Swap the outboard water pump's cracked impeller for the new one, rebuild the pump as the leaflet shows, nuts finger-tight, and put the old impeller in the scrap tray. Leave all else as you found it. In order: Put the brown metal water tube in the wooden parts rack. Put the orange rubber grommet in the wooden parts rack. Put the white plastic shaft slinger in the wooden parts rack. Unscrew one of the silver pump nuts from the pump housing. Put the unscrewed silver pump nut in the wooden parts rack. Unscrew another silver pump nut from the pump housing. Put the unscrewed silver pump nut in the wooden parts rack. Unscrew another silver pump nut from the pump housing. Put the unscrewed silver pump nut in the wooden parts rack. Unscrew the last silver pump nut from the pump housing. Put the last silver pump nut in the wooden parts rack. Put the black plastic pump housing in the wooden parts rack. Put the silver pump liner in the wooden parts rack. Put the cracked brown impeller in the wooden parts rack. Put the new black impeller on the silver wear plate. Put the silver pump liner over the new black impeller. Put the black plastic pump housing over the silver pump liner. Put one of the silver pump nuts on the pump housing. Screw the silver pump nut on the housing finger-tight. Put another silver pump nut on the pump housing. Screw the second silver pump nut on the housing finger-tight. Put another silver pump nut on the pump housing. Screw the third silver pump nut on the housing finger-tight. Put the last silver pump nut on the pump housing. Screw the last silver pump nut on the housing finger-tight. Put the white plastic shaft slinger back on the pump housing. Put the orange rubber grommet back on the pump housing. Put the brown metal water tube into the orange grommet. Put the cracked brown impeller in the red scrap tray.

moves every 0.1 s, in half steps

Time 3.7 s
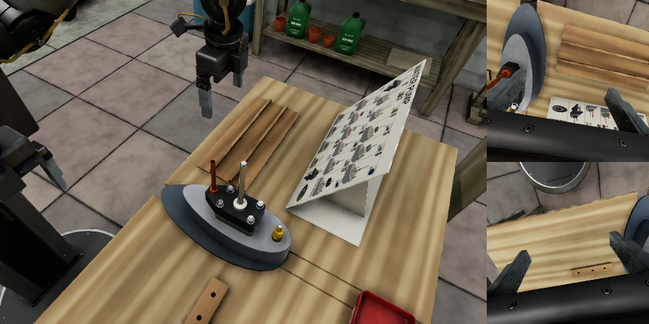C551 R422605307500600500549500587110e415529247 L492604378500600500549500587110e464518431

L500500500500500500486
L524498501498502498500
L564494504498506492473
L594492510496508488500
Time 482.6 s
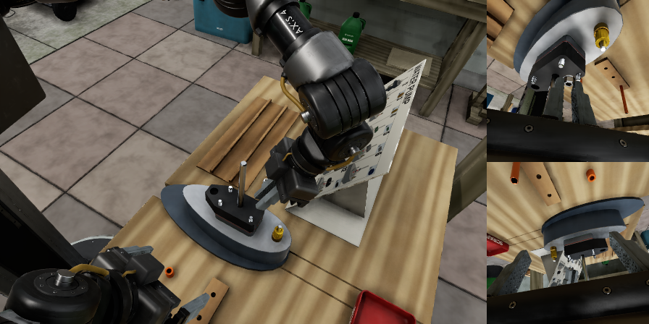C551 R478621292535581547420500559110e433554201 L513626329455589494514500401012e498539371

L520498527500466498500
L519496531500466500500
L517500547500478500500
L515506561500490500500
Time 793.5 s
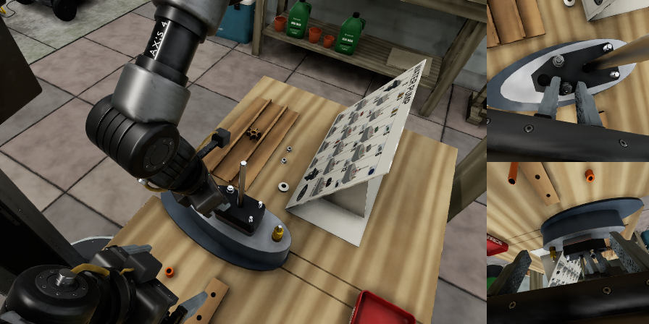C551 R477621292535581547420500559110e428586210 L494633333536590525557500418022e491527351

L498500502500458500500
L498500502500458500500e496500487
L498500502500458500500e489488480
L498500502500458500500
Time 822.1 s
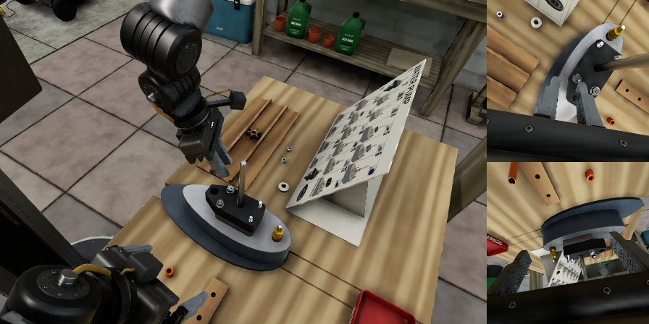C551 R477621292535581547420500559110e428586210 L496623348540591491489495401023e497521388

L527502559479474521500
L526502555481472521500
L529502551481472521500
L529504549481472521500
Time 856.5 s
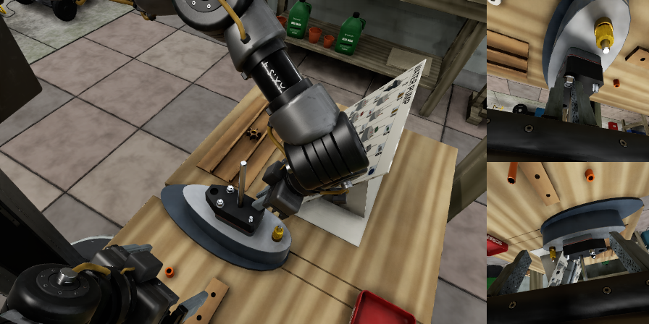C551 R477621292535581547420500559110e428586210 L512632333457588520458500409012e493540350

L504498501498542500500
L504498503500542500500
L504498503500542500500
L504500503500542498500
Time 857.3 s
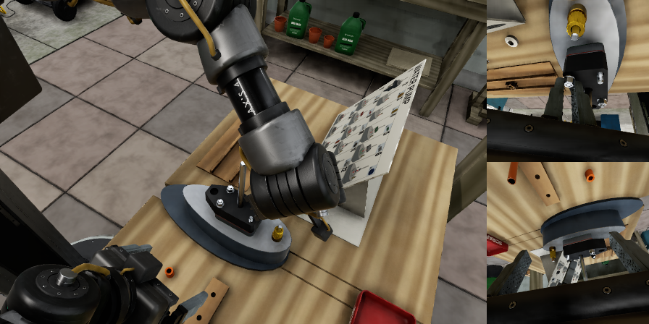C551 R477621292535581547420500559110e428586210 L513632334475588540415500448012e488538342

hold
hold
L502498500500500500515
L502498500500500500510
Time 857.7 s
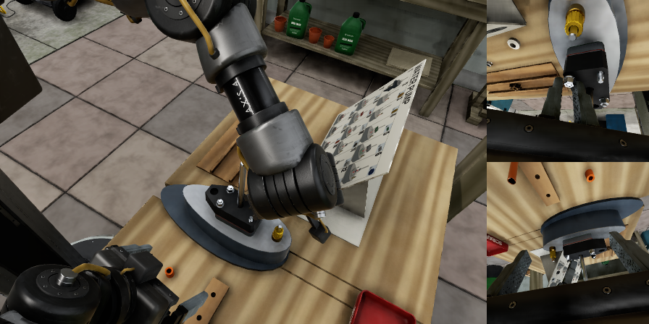C551 R477621292535581547420500559110e428586210 L513632334476588541414500449023e488537342

hold
hold
hold
hold
L498502502500490500500
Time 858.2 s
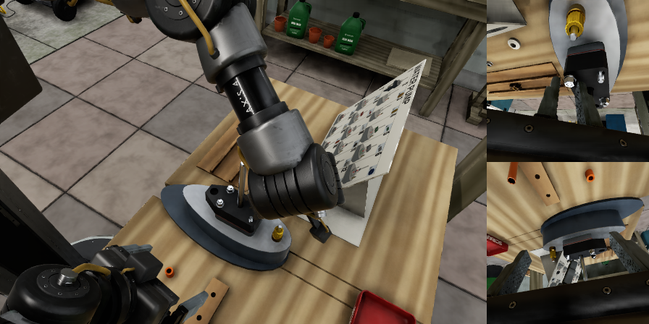C551 R477621292535581547420500559110e428586210 L513632334476588541414500449022e488537341

L498502500500476500500
L498500500500462500500
L498500500500458500500
L498500500500458500500
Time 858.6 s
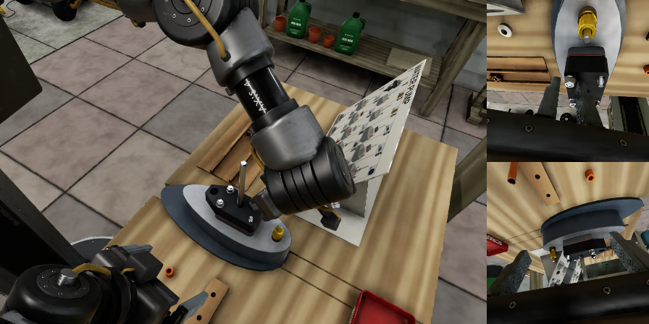C551 R477621292535581547420500559110e428586210 L513632334466588533430500429022e490540343

L498500498500458500500e511506520
L498502498500458500500
L498500498500458500500
L498498498498458500500e516498539
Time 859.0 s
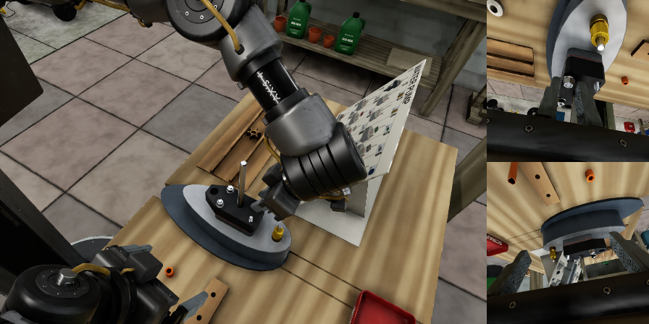C551 R477621292535581547420500559110e428587210 L512632333458588522454500411022e492542348

L498500500500458500500
L498500498500458500500
L498502498500458500500e516502551
L502498498500458500500
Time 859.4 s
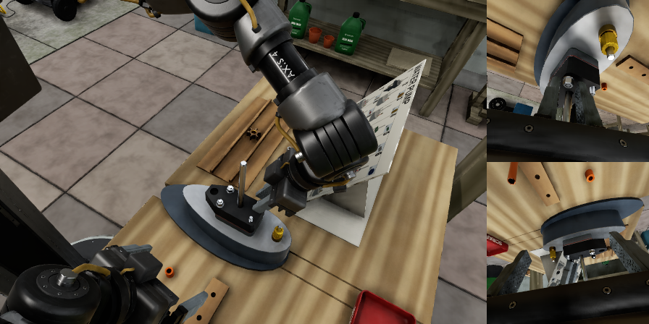C551 R477621292535581547420500559110e428586210 L512633333454588509482501402022e495542357

L500500498500458500500
L500498498498458500500
L500498498498458500500
L500498500500458500500e512502569
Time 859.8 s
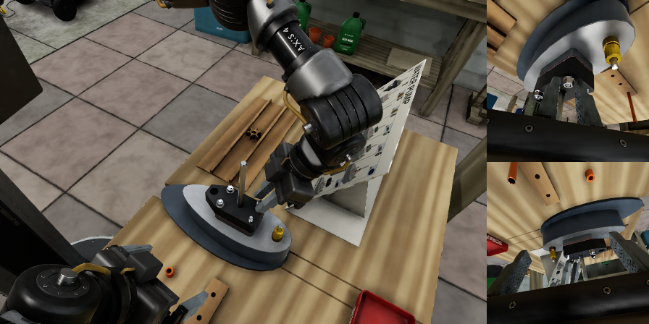C551 R477621292535581547420500559110e428586210 L512632332453588494512500401022e498544370

L498500500500458500500
L498500498500458500500e507504572
L500500498500458500500
L500498498500458500500
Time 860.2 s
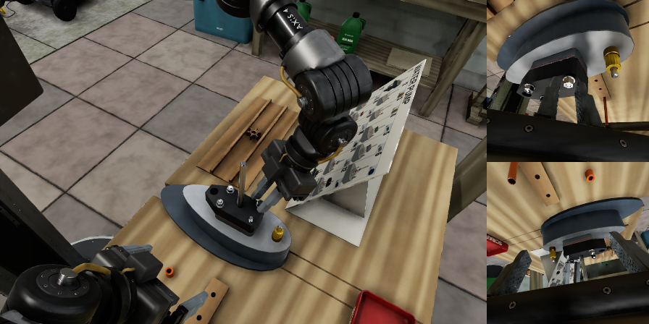C551 R477621292535581547420500559110e428587210 L512632332457588482541501409022e500545383

L502498500498458500500
L500500500498458500500
L500500498500458500500
L500502498500458500500
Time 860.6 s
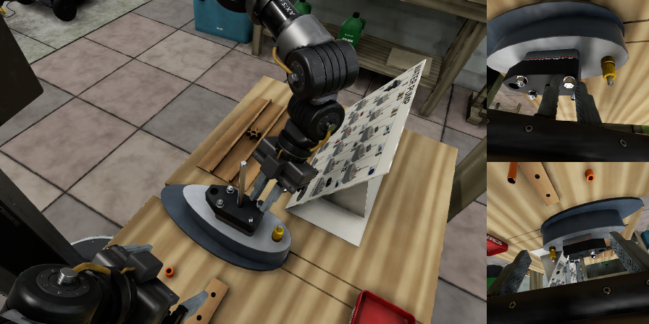C551 R477621292535581547420500559110e428587210 L513632332465588469566500425022e499549397

L500500498500458500500
L500500500500458500500
L502498498498458500500
L500498500498466500500
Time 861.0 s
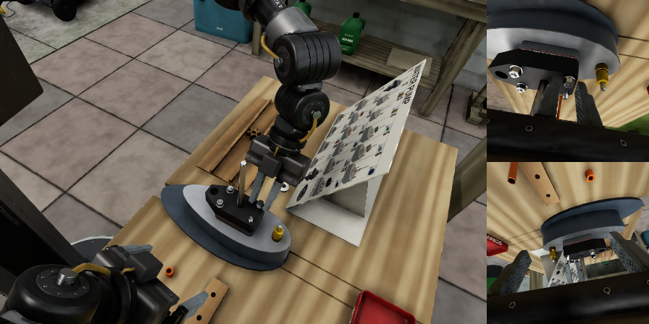C551 R477621292535581547420500559110e428587210 L513632331475588460585500447022e497553408

hold
L500500500
hold
L500500498
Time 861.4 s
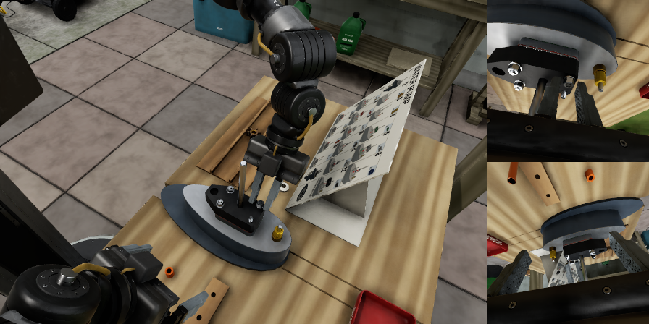C551 R477621292535581547420500559110e428587210 L513632331477588459587500451022e497554410

L500500500500500500478
hold
hold
hold
hold
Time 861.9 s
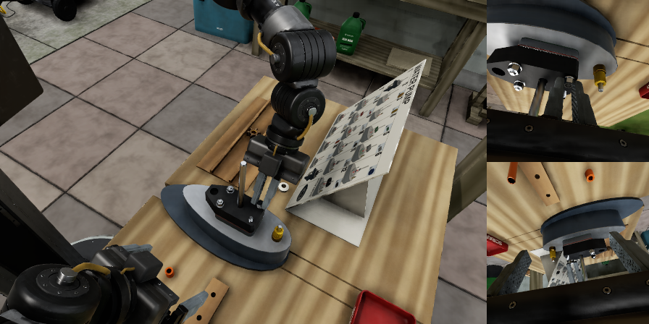C551 R477621292535581547420500559110e428587210 L513632332477588459587500451012e497554411

hold
L498500498500502500500
L498500500500516500500
L498500500500532500500
L498500500500540500500
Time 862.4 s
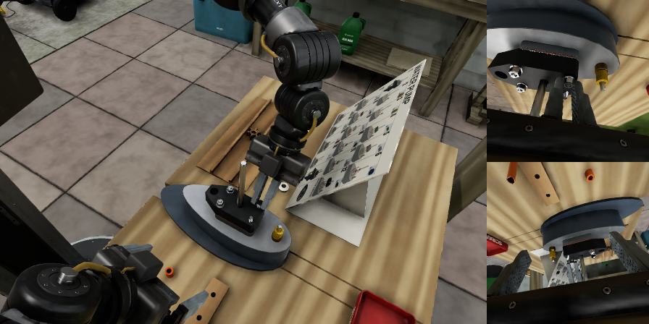C551 R477621292535581547420500559110e428587210 L513632332473588462581500441012e498553407

L498500500500542500500
L498500500500542500500
L498500502500542500500
L498500502500542500500
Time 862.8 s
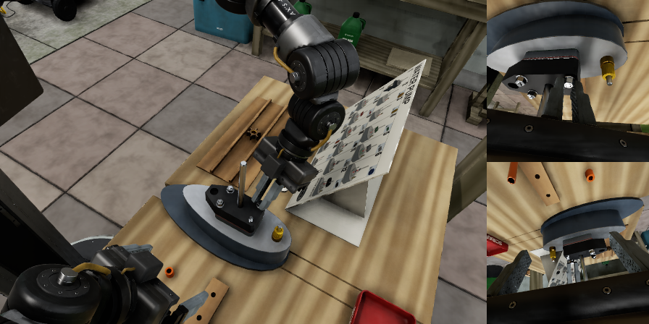C551 R477621292535581547420500559110e428587210 L513632332463588471561500420012e500549396

L498500502500544500500
L498500500500542500500
L498500500500542500500
L498500500500542498500
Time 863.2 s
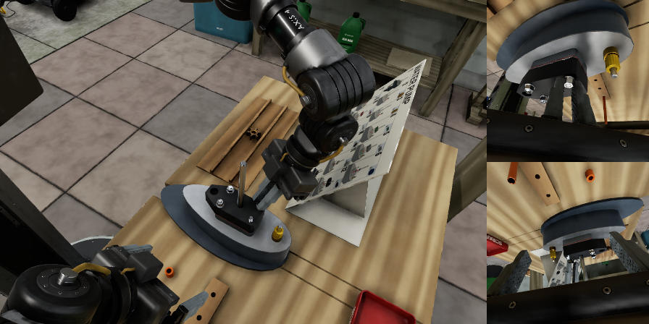C551 R477621292535581547420500559110e428587210 L512632332455588484534500406012e500546382

L500500500500542498500
L498500502500542500500
L498500502500542500500
L498500502500542500500
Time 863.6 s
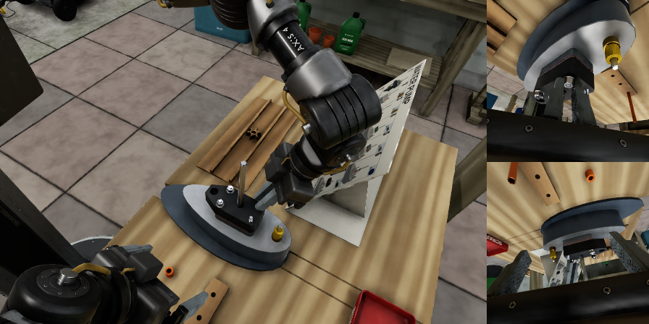C551 R477621292535581547420500559110e428587210 L512632332453588498505500400012e498543368

L498500502500542500500
L500500502500542500500
L500500502500542500500
L500500502500542500500
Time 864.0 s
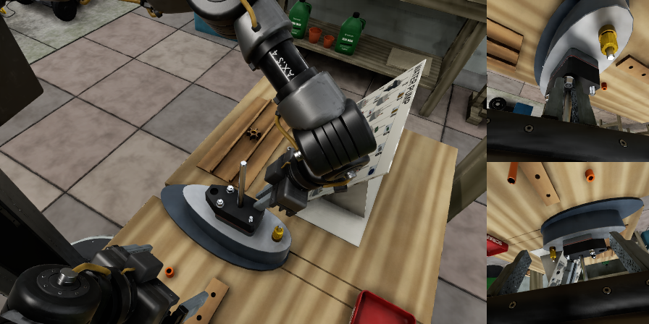C551 R477621292535581547420500559110e428587210 L512632333454588512475500403012e495541356

L500500502500542500500
L500500502500542500500
L500502502500542500500
L502500502500542500500
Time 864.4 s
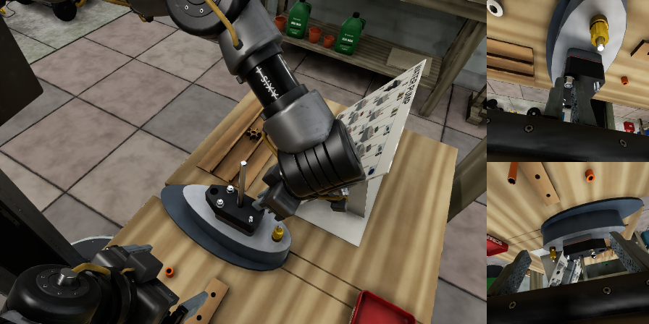C551 R477621292535581547420500559110e428587210 L513632333460588525448500415012e491540347

L502500502500542500500
L501500504498542500500
L501500504498542500500
L501500504500542500500
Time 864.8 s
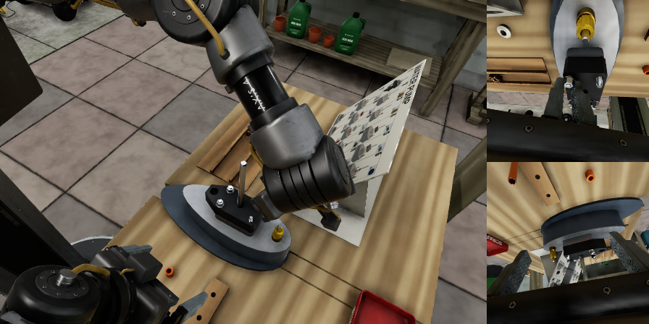C551 R477621292535581547420500559110e428587210 L513632333469588535425500434012e489539343

L501500504500538500500
L501500504500524500500
hold
hold
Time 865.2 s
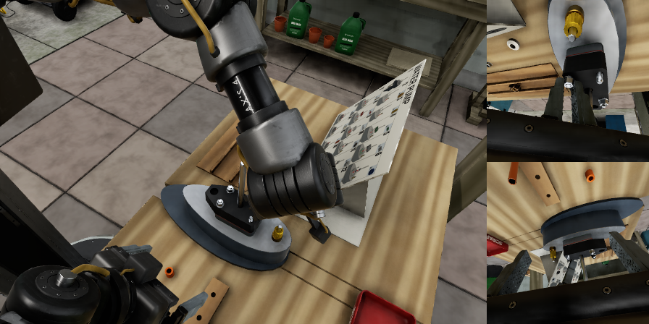C551 R477621292535581547420500559110e428587210 L513632333476588540414500449012e489537342

L499500504500500500515
L499500504500500500510
hold
hold
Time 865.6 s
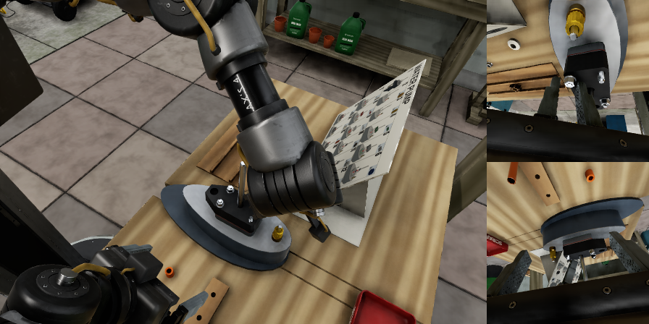C551 R477621292535581547420500559110e428587210 L513632334476588540414500449022e489537343

L500500500500496500500
L498500498500482500500
L498498498500468500500
L498498498500460500500
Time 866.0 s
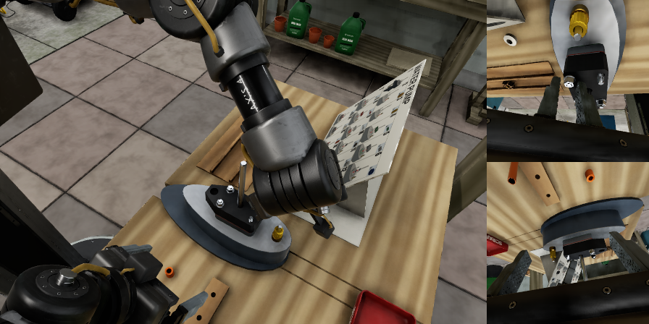C551 R477621292535581547420500559110e428587210 L513632334472588537420500440022e489538343

L498500498500458500500
L498502498500458500500
L498500498500458500500
L498498498500456500500e512504528
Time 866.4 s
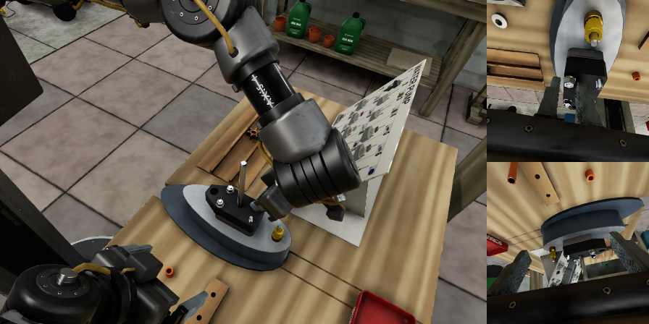C551 R477621292535581547420500559110e428587210 L513632333462588528441500419022e491542347

L498498500500458500500e513496534
L500500500500458500500
L500500498500458500500
L500500498500458500500
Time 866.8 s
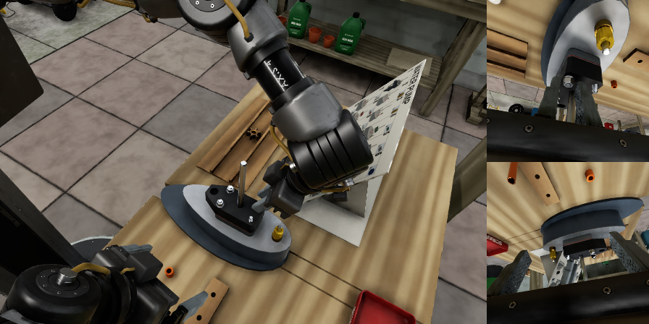C551 R477621292535581547420500559110e428587210 L512632333456588515468500405022e494542354

L500500498500458500500e516496551
L498500500500458502500
L498500500500458500500
L498502498500458500500
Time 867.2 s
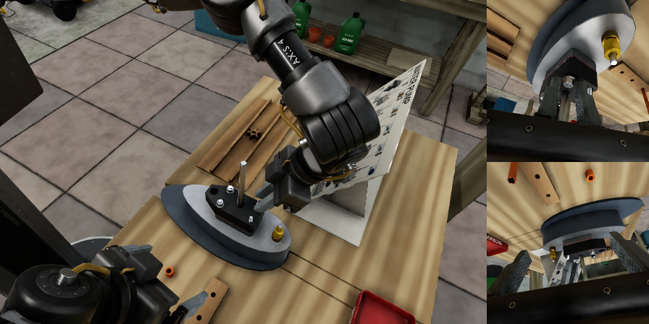C551 R477621292535581547420500559110e428587210 L512632333453588502497501400022e497543364

L502500498498458500500
L502500498498458500500e511502573
L502498500500458500500
L500496498500458500500
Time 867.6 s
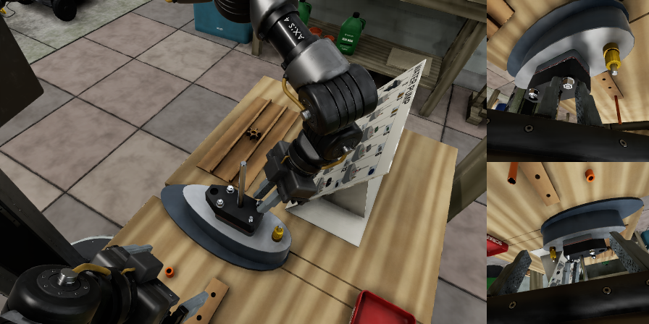C551 R477621292535581547420500559110e428587210 L513632332455588488526500404022e500544378

L500498498500458500500
L500500498498458500500
L498502500498458500500
L500500500500456500500
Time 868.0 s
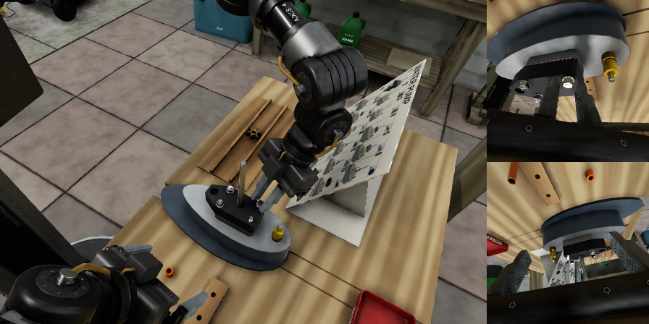C551 R477621292535581547420500559110e428587210 L513632332461588475554500416022e500548392

L500498500500458500500
L500498498500458500500
L498500498498458502500
L500500498498458502500
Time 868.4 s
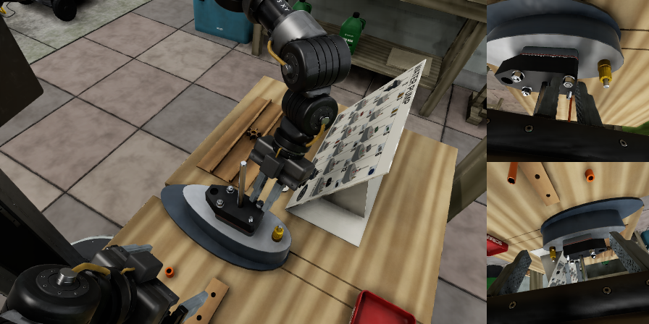C551 R477621292535581547420500559110e428587210 L513632331470588464576500435022e498552404

L500500500500460500500
L500500498500474500500
L500500498
hold
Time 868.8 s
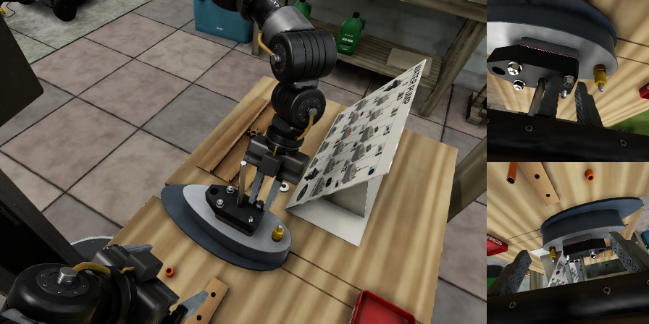C551 R477621292535581547420500559110e428587210 L513632331477588459587500451022e497555410

hold
hold
L498500502500500500478
hold
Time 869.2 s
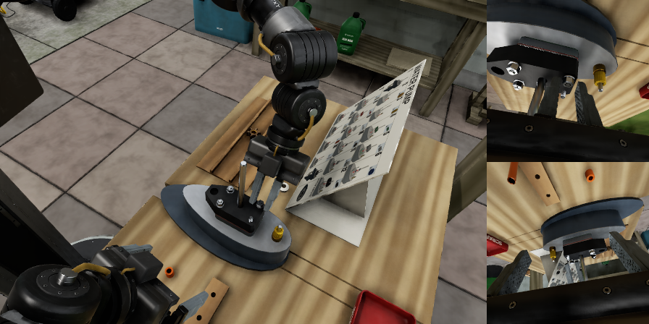C551 R477621292535581547420500559110e428587210 L513632331477588459587500451021e497555410

hold
hold
L500498500500510500500
L500498500500526500500
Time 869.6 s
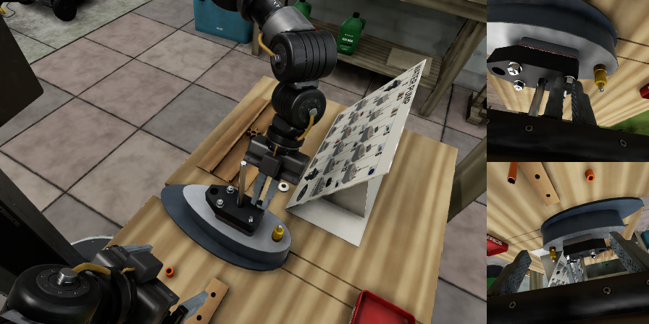C551 R477621292535581547420500559110e428587210 L513632331476588459586500449012e497555410

L500500500500536500500
L500500500500540498500
L500500500500542498500
L500498502500542498500
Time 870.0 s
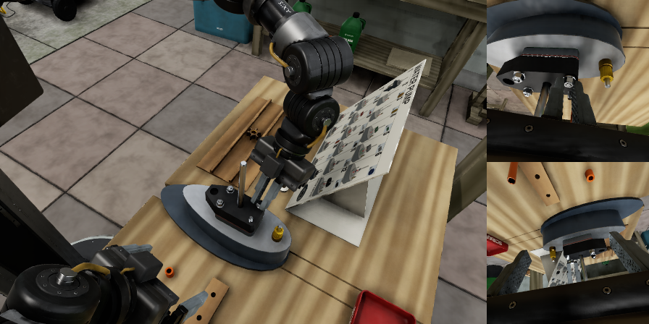C551 R477621292535581547420500559110e428587210 L513632332466588468569500428012e499551400

L500500502500542500500
L500500502500542500500
L499500504500542498500
L500500502500542498500
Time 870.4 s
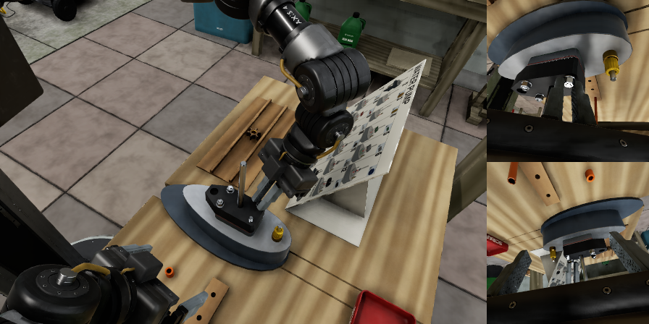C551 R477621292535581547420500559110e428587210 L512632332458588479544500410012e500547387

L500500502500542500500
L500500502500542500500
L500500502500542498500
L502500502500542498500
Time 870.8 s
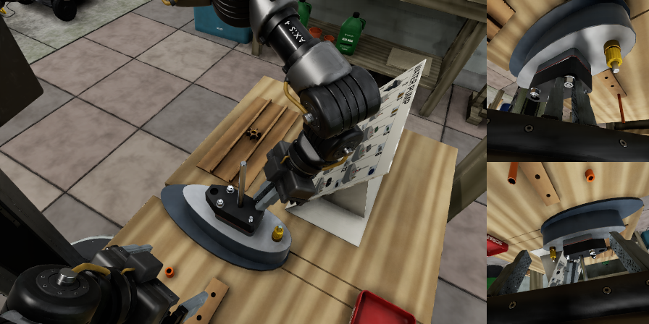C551 R477621292535581547420500559110e428587210 L512632332453588492516500401012e499544373

L502500502500542498500
L504500503500542500500
L504500503500542500500
L504500503500542498500
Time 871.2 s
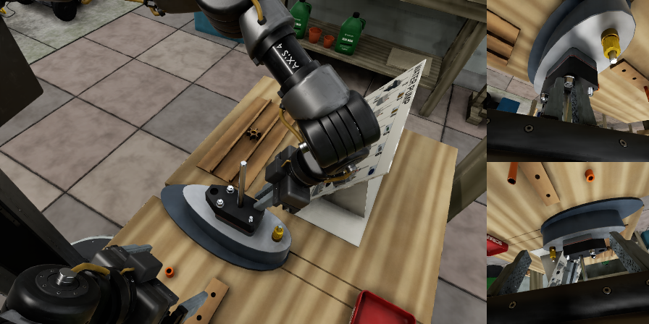C551 R477621292535581547420500559110e428587210 L512632333453588506486500401012e496543360

L504500503500542498500
L504502503500542498500
L504502503500542498500
L504502503500542498500
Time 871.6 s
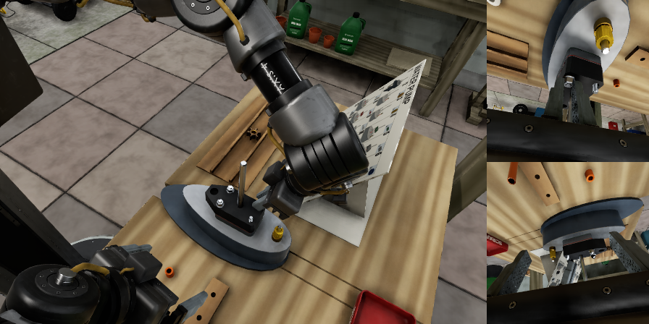C551 R477621292535581547420500559110e428587210 L512632333457588520458500409012e493541350

L504502503500542500500
L504502503500542500500
L504502503500542500500
L504502503498544498500
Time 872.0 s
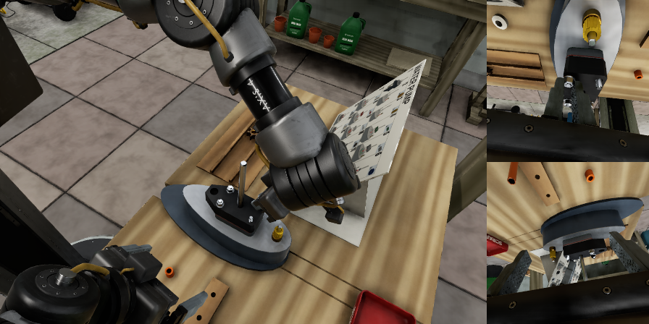C551 R477621292535581547420500559110e428587210 L513632333465588532433500426012e490541344

L504502503498542498500
L506502503500542500500
L506502503500534500500
hold
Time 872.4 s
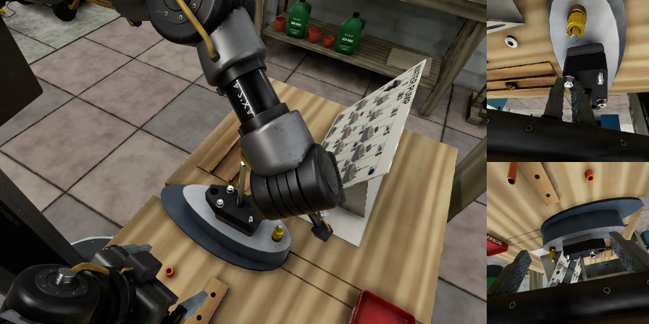C551 R477621292535581547420500559110e428587210 L513632334475588540415500448012e488538342

hold
hold
L504502503500500500514
L504502503500500498510
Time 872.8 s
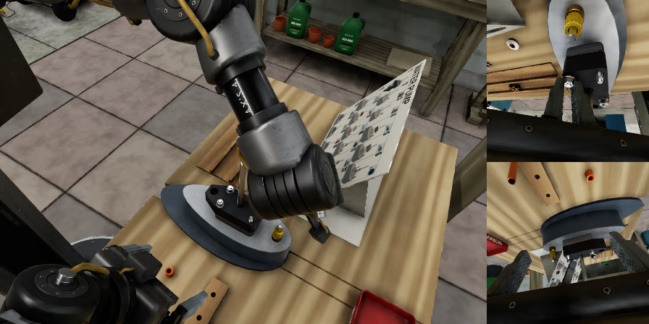C551 R477621292535581547420500559110e428587210 L513632334476588540414499449012e488538342

hold
hold
L500500500
hold
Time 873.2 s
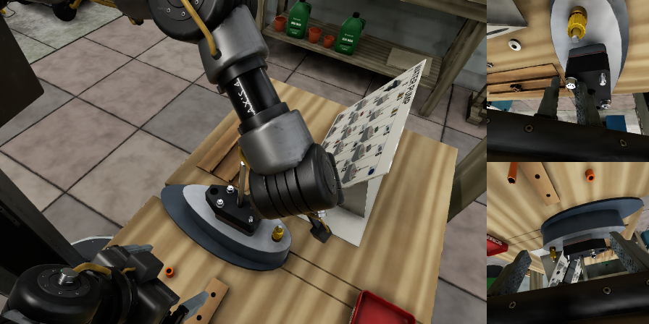C551 R477621292535581547420500559110e428587210 L514633334476588541414500449022e488538342

L498498500500490500500
L496498499500476500500
L498500500500464500500
L498502498500458500500
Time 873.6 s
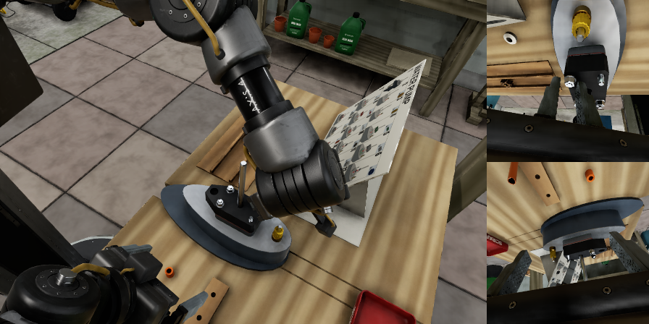C551 R477621292535581547420500559110e428587210 L513632334471588537422500438022e489539343

L498502500500456500500
L498500498500458500500e509508518
L498500498500458500500e511498522
L498500498500458502500
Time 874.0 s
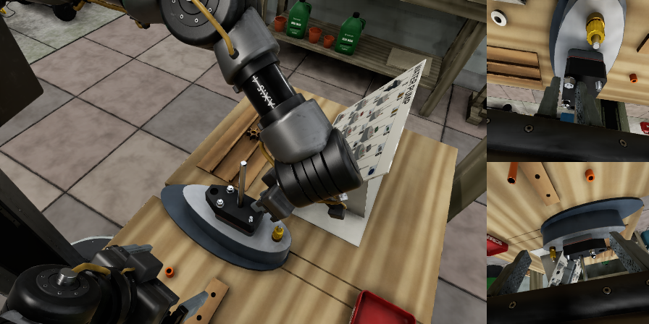C551 R477621292535581547420500559110e428586210 L513632333461588527444501417022e491541346

L498500500500458502500
L498500500500458500500e519500545
L498498498498458500500
L498498500498458500500
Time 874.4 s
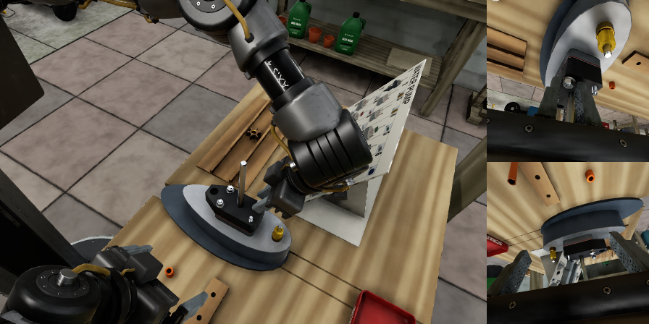C551 R477621292535581547420500560110e429587210 L512633333455588514471500404022e494542355

L500496500500458500500
L498500498500458500500
L498502498500458500500e515502561
L500502498500458500500
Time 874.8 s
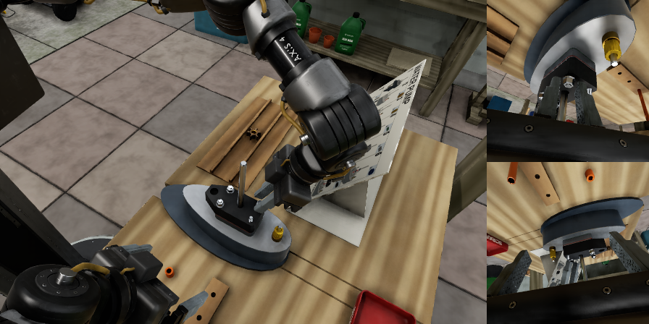C551 R477621292535581547420500559110e429587210 L512633333453588500501500400022e498543366

L500500498500458500500
L498500500500458500500
L500498498498458500500e507508576
L502498498498458500500
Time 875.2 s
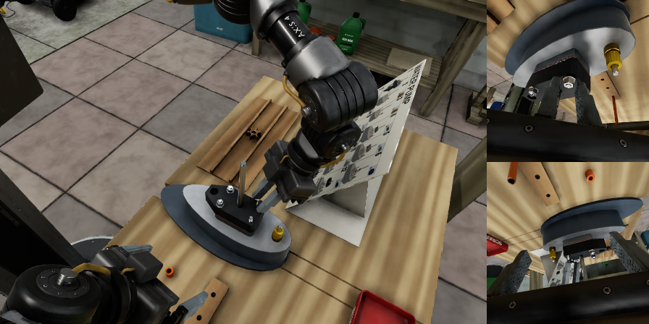C551 R477621292535581547420500559110e428587210 L512633332455588486530500405022e500545380

L500498498500458500500
L500498498500458500500
L500500498500458500500
L500500500500456500500
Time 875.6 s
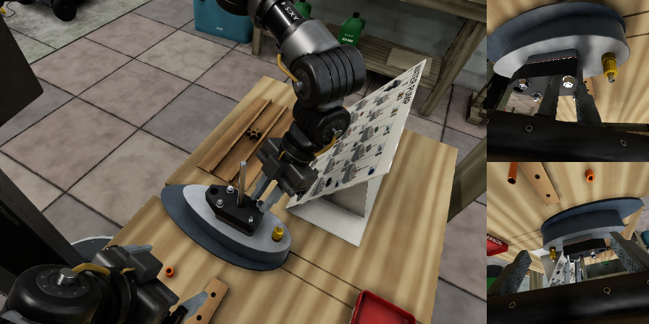C551 R477621292535581547420500559110e428587210 L513632332462589474557500418022e500548394

L500500498498458500500
L500500498498458500500
L500500498500458500500
L500500500500458502500
